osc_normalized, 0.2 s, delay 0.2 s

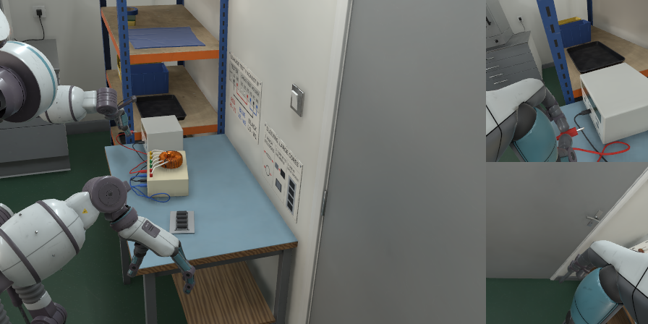R 631 -222 1102, 0 0 -100, 100 0 0, 119, tips 21 -14 152, 30 130 154, 6 130 154. L 95 753 947, 28 18 -94, 59 -81 2, 0, tips 25 -44 133, 27 -69 135, 9 -56 79. Base. Camera 1031 -1162 1974, -19 86 -48, 97 24 4

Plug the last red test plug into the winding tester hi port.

[0.000, 0.000, 0.000, 0.000, 0.000, 0.000, -1.00, 0.000, 0.000, 0.000, 0.000, 0.000, 0.000, 0.000, 0.000, 0.000, -0.009, 0.161, -0.183, 0.085, 0.006, -0.001, 1.00, 0.000, 0.000, 0.000, 0.000, 0.000, 0.000, 0.000, 0.000, 0.000, 0.000, 0.000, 0.000]
